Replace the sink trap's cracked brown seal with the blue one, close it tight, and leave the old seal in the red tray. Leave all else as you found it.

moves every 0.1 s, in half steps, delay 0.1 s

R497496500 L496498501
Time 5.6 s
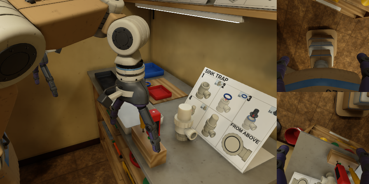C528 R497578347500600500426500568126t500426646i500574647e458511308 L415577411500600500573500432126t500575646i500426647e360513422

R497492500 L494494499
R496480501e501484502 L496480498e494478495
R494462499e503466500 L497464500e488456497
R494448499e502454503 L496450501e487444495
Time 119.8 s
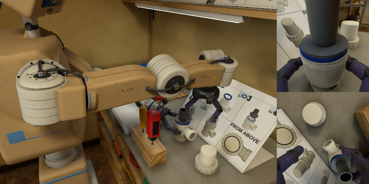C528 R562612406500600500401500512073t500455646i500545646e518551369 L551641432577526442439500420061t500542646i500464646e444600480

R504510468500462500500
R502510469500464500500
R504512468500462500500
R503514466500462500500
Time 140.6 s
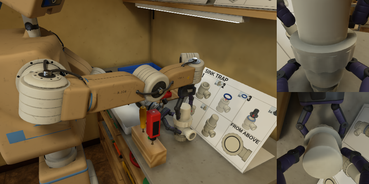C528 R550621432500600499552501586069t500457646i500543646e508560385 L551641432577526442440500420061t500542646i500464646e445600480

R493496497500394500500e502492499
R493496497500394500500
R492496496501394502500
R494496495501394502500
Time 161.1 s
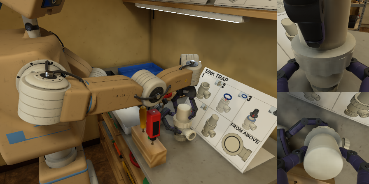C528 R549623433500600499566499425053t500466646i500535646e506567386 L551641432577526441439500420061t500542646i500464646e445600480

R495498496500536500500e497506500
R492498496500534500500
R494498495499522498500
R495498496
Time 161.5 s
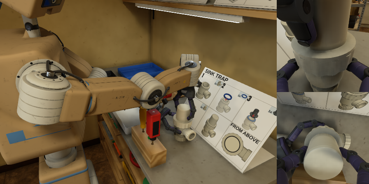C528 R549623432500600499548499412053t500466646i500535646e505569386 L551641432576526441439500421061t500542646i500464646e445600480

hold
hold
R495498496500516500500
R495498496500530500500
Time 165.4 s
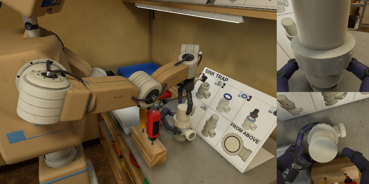C528 R550610432500600499518499402077t500453646i500546646e504567388 L551641432577526442440500420061t500541645i500463647e445600479

R500460493501490494500e518452494
R505462487503494493500e526442484
R511462477504496492500e529442479
R520464469504496492500e526456474
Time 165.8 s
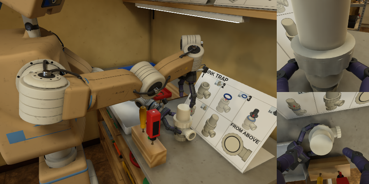C528 R552602431505600501525499403077t500453646i500546646e507557387 L551641432577526442439500420061t500541645i500463647e445600479

R525466463503494490500e526460471
R532470455501494492500e524470468
R535474453501496492500e521480468
R535478453503496493500e520484466
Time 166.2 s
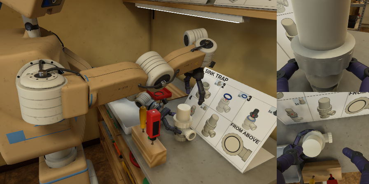C528 R559596424511599503528500404077t500453646i500546646e512551380 L551641432577526442440500420061t500541645i500463647e445600479

R529484457503496493500e518484467
R523490464501496494500e515488472
R516494474502498496500e512494479
R505496487500500497500
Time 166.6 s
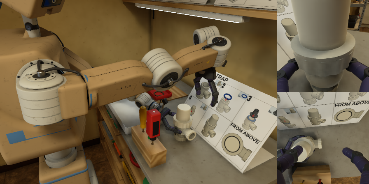C528 R566594416516599505531500405077t500453646i500546646e515547375 L551641432577526442440500420061t500541646i500463647e444600480

hold
hold
hold
hold
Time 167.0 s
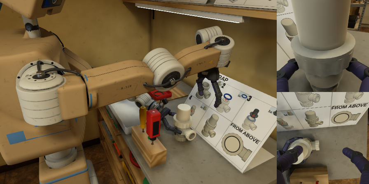C528 R567594415517598505531500405077t500453646i500546646e516547374 L551641432577526442439500420061t500541646i500463647e444601480

hold
hold
R492498499
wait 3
Lt500484498i500526494
Lt500501500i500501500
Lt500502500i500498500
Lt500503500i500496500
Lt500509500i500488500
Lt500523500i500474499
Lt500527500i500470499
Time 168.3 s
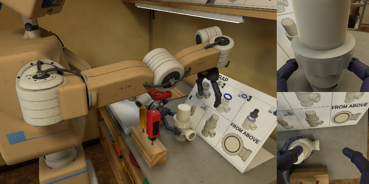C528 R567594415517598505531500405077t500453646i500546646e516548375 L551641432577526442439500420078t500549646i500455647e444601480

Lt500517500i500479499
hold
Lt500501500i500498500
hold
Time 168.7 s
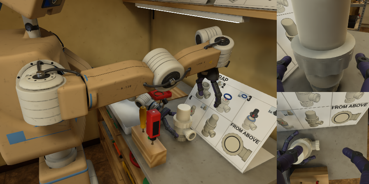C528 R567594415517598505531500405077t500453646i500546646e516548375 L551641432577526442439500420125t500571646i500429646e444601480

Lt500499500
Lt500499500
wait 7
L491496504
L483494510
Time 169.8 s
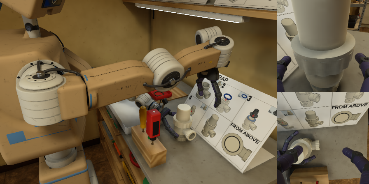C528 R567594415517598505531500405077t500453646i500546646e516548375 L551641432577526442439500420125t500571646i500429647e444601480

L471492518
L460486526
L453484531
L453480531e457516543
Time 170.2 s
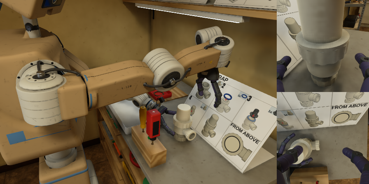C528 R567594415517598505531500405077t500453646i500546646e516547375 L545640436577527442440500420125t500571646i500429647e435607487

L457480529
L458480530
L460480531
L463476531
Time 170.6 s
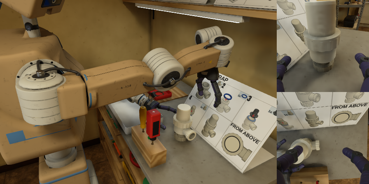C528 R567594416517598505531500405077t500453646i500546646e516547375 L536636443577527442440500420125t500571646i500429647e426610494

L465474530
L466470529
L466468529
L466466529
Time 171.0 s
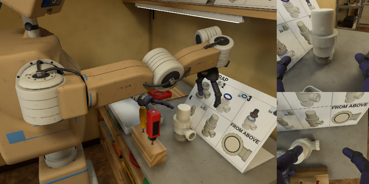C528 R567594416517598505531500405077t500453646i500546646e516547375 L529631450577526442440500420125t500571646i500429647e419610501

L469464525
L470462524
L470462524
L473464521
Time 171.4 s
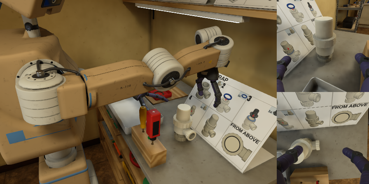C528 R567594416517598505531500405077t500453646i500546646e516547375 L522624455577526442440500420125t500571646i500429647e413609506

L481470518
L487478512
L492486506
L496492501
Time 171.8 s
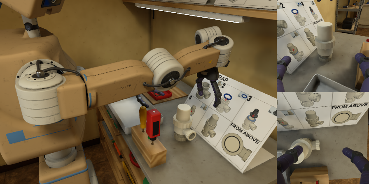C528 R567594416517598505531500405077t500453646i500546646e516548375 L519619459577526442440500420125t500571646i500429647e411608510

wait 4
L499498498
L500498497
hold
L500498497
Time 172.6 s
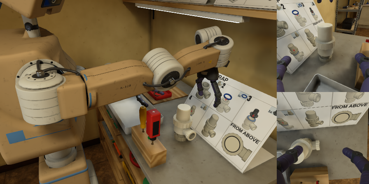C528 R567594416517598505531500405077t500453646i500546646e516548375 L519618459577526442439500420125t500571646i500429647e411608510

hold
hold
hold
hold
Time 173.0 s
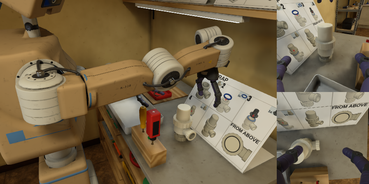C528 R567594416517598505531500405077t500453646i500546646e516548375 L519619459577526442439500420125t500571646i500429647e411608509

hold
hold
hold
hold
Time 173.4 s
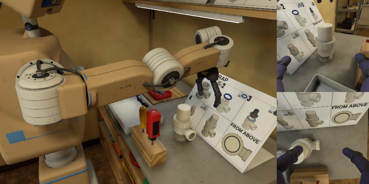C528 R567594416517598505531500405077t500453646i500546646e516548375 L519619459577526442440500420125t500571646i500429647e411608509

done
